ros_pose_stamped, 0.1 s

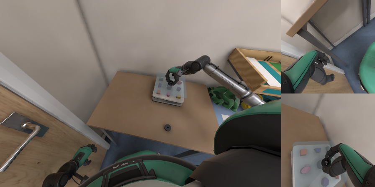R 478 -349 921, 0 -3 -100, 96 27 0, 28, tips 15 25 125, 24 66 125, 6 69 126, -10 43 56, -22 41 51. L 245 238 644, 0 1 -100, -88 47 1, 40, tips 15 -19 125, 21 -74 125, 4 -74 125, -12 -75 122, -27 -77 109. Base. Camera 105 -23 1352, 60 -19 -78, -28 -96 2
right_pose: {position: {x: 0.4777, y: -0.3487, z: 0.9208}, orientation: {x: 0.606, y: 0.795, z: -0.012, w: 0.012}}
right_gripper: {position: 0.0276}
right_thumb: {thumb_x: 0.0151, thumb_y: 0.0251, thumb_z: 0.1246}
right_index: {index_x: 0.0235, index_y: 0.0661, index_z: 0.1254}
right_middle: {middle_x: 0.0063, middle_y: 0.0693, middle_z: 0.1258}
right_ring: {ring_x: -0.0099, ring_y: 0.0432, ring_z: 0.0560}
right_little: {little_x: -0.0219, little_y: 0.0415, little_z: 0.0510}
left_pose: {position: {x: 0.2450, y: 0.2379, z: 0.6444}, orientation: {x: -0.514, y: 0.858, z: 0.005, w: 0.001}}
left_gripper: {position: 0.0402}
left_thumb: {thumb_x: 0.0148, thumb_y: -0.0191, thumb_z: 0.1246}
left_index: {index_x: 0.0209, index_y: -0.0743, index_z: 0.1253}
left_middle: {middle_x: 0.0041, middle_y: -0.0743, middle_z: 0.1251}
left_ring: {ring_x: -0.0124, ring_y: -0.0749, ring_z: 0.1217}
left_little: {little_x: -0.0274, little_y: -0.0770, little_z: 0.1092}
base: {forward: 0.0000, left: 0.0000, turn_left: 0.000}

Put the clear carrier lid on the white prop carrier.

right_pose: {position: {x: 0.4772, y: -0.3487, z: 0.9132}, orientation: {x: 0.606, y: 0.795, z: -0.012, w: 0.013}}
right_gripper: {position: 0.0126}
right_thumb: {thumb_x: 0.0161, thumb_y: 0.0416, thumb_z: 0.1201}
right_index: {index_x: 0.0228, index_y: 0.0605, index_z: 0.1234}
right_middle: {middle_x: 0.0058, middle_y: 0.0588, middle_z: 0.1218}
right_ring: {ring_x: -0.0103, ring_y: 0.0428, ring_z: 0.0554}
right_little: {little_x: -0.0213, little_y: 0.0408, little_z: 0.0517}
left_pose: {position: {x: 0.2450, y: 0.2380, z: 0.6444}, orientation: {x: -0.514, y: 0.858, z: 0.005, w: 0.001}}
left_thumb: {thumb_x: 0.0154, thumb_y: -0.0191, thumb_z: 0.1238}
left_index: {index_x: 0.0209, index_y: -0.0747, index_z: 0.1253}
left_middle: {middle_x: 0.0041, middle_y: -0.0749, middle_z: 0.1248}
left_ring: {ring_x: -0.0124, ring_y: -0.0751, ring_z: 0.1217}
left_little: {little_x: -0.0275, little_y: -0.0769, little_z: 0.1093}
